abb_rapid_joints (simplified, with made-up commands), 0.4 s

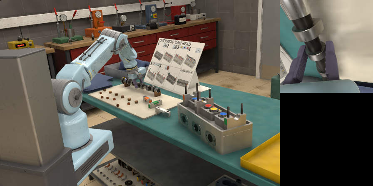R joints 3 68 20 53 -48 63 -56, 777 45 43, 17 -10 -98, -85 50 -20, 33. Torso joints 504. Base. Camera -688 -627 535, 87 39 -32, 38 -92 -9
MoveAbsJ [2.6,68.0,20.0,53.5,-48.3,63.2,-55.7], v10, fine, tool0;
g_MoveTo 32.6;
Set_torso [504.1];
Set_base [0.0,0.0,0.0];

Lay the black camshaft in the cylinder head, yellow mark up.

MoveAbsJ [2.6,67.3,20.0,53.6,-48.3,63.7,-56.1], v10, fine, tool0;
g_MoveTo 0.0;
Set_base [-0.1,-0.1,0.0];
